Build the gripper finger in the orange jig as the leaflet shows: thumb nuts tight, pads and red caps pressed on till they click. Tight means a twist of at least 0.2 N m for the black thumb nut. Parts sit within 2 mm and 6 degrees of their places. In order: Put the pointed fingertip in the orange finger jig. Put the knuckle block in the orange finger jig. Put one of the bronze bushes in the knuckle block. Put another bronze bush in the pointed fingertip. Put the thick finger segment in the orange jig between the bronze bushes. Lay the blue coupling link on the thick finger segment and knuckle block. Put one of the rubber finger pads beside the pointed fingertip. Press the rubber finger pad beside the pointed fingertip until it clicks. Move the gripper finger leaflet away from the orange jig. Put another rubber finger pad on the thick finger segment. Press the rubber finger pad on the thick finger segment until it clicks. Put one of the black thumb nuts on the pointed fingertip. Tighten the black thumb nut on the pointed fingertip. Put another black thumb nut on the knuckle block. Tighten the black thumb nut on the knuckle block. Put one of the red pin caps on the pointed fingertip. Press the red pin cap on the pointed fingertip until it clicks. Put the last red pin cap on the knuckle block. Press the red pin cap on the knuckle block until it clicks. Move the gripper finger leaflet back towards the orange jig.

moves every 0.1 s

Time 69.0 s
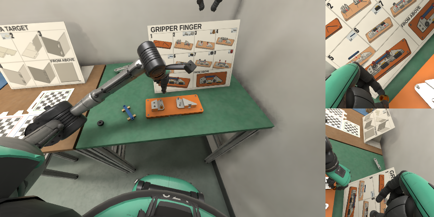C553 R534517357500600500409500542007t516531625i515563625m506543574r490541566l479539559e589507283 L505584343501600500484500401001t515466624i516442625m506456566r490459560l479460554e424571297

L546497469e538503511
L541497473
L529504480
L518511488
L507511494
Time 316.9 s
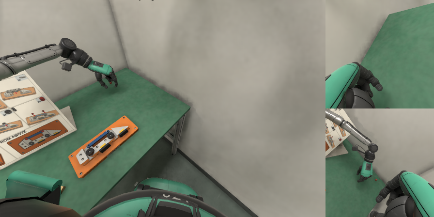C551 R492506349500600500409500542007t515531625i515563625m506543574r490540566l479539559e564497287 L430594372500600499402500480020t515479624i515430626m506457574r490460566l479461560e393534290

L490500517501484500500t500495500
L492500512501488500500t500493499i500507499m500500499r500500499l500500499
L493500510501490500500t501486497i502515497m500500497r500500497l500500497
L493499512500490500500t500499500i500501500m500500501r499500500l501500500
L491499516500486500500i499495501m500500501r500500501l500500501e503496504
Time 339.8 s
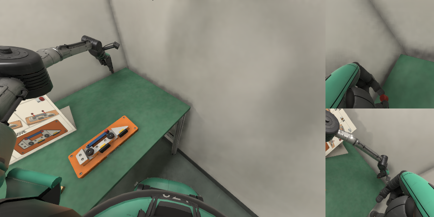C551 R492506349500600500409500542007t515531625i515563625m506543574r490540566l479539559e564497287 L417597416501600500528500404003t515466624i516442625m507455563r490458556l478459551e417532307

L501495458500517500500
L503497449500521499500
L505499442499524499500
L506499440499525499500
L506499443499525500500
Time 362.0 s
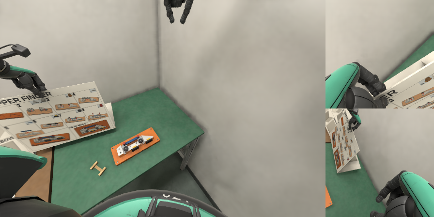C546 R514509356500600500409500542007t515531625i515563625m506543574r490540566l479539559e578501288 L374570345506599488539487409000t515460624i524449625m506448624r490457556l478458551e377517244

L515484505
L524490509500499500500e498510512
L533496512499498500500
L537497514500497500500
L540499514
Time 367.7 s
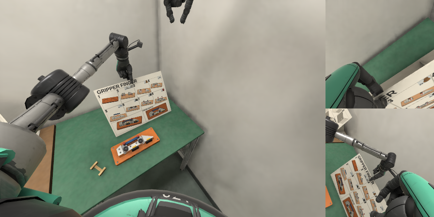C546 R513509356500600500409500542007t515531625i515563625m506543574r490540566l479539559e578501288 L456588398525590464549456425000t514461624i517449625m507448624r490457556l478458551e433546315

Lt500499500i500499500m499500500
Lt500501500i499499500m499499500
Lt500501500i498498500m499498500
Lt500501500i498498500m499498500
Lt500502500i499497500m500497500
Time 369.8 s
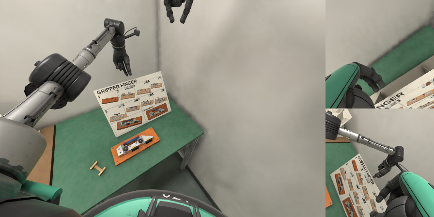C546 R513509356500600500409500542007t515531625i515563625m506543574r490540566l479539559e578501288 L454575401525590464549456425037t514479624i524427625m506427625r490460566l478461559e438536317

hold
hold
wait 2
L500499499
hold
hold
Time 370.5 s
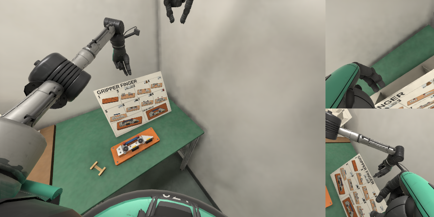C546 R513509356500600500409500542007t515531625i515563625m506543574r490540566l479539559e578501288 L454575401525590464549456425037t514479624i524427625m506427625r490460566l478461559e438536317

hold
hold
hold
hold
hold
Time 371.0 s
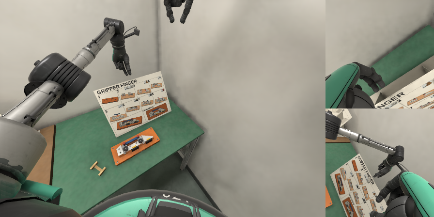C546 R513509356500600500409500542007t515531625i515563625m506543574r490540566l479539559e578501288 L454575401525590464549456425037t514479624i524427625m506427625r490460566l478461559e438536317

hold
hold
hold
hold
hold
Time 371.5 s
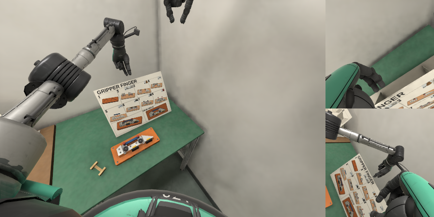C546 R513509356500600500409500542007t515531625i515563625m506543574r490540566l479539559e578501288 L454575401525590464549456425037t514479624i524427625m506427625r490460566l478461559e438536317

done
